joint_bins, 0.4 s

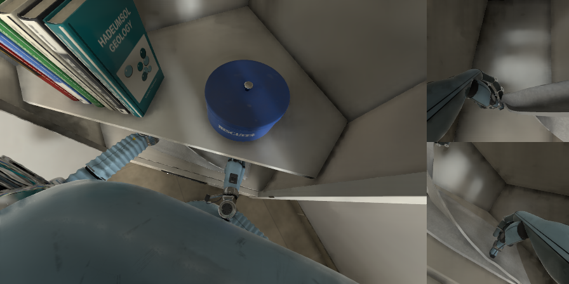R joints 21 21 -60 82 94 52 -63, 448 8 257, 36 15 -92, 92 12 37, 39, tips 16 61 127, 24 117 127, 7 117 127, -11 118 122, -27 120 106. L joints 9 36 -6 102 -61 -53 58, 555 470 419, 13 78 -62, -92 -13 -37, 0, tips 15 -76 127, 26 -93 127, 6 -91 127, -11 -91 123, -27 -93 106. Torso joints 41. Camera 265 21 954, 34 13 -93, 37 -93 0

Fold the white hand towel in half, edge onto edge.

128 128 128 128 128 128 128 96 128 128 128 128 128 128 128 128 128 128 128 128 128 128 128 112 129 135 117 127 140 159 0 128 128 128 128 128 128 128 128 128 128 128 128 128 128 128 128
